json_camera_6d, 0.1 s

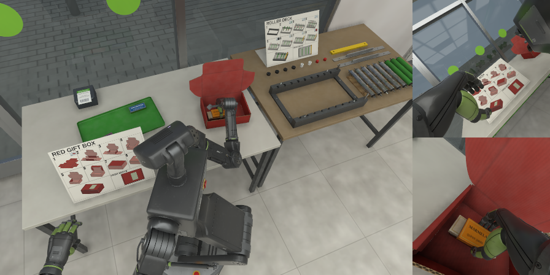R 80 -157 1636, -2 54 84, -20 -83 52, 53, tips 15 11 125, 21 79 126, 4 80 125, -12 80 122, -28 76 109. L -475 354 997, 0 -8 100, -4 100 8, 51, tips 15 -14 124, 21 -79 125, 4 -80 125, -12 -80 122, -28 -82 109. Base. Camera 1319, 2 -55 -83
{"right": {"position": [0.080, -0.157, 1.636], "rotation": [-0.979, 0.160, -0.129, -0.204, -0.828, 0.522], "gripper": 0.053, "thumb": [0.015, 0.011, 0.125], "index": [0.021, 0.079, 0.126], "middle": [0.004, 0.080, 0.125], "ring": [-0.012, 0.080, 0.122], "little": [-0.028, 0.076, 0.109]}, "left": {"position": [-0.475, 0.354, 0.997], "rotation": [0.999, 0.041, 0.002, -0.041, 0.996, 0.077], "gripper": 0.051, "thumb": [0.015, -0.014, 0.124], "index": [0.021, -0.079, 0.125], "middle": [0.004, -0.080, 0.125], "ring": [-0.012, -0.080, 0.122], "little": [-0.028, -0.082, 0.109]}, "base": [0.000, 0.000, 0.000]}

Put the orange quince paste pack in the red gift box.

{"right": {"position": [0.080, -0.158, 1.635], "rotation": [-0.979, 0.161, -0.128, -0.205, -0.829, 0.521], "gripper": 0.060, "thumb": [0.015, 0.007, 0.125], "index": [0.021, 0.084, 0.126], "middle": [0.004, 0.085, 0.125], "ring": [-0.012, 0.085, 0.122], "little": [-0.028, 0.082, 0.109]}, "left": {"position": [-0.475, 0.354, 0.997], "rotation": [0.999, 0.040, 0.001, -0.040, 0.996, 0.077], "gripper": 0.051, "thumb": [0.015, -0.014, 0.124], "index": [0.021, -0.079, 0.125], "middle": [0.004, -0.080, 0.125], "ring": [-0.012, -0.080, 0.122], "little": [-0.028, -0.082, 0.109]}, "base": [0.000, 0.000, 0.000]}
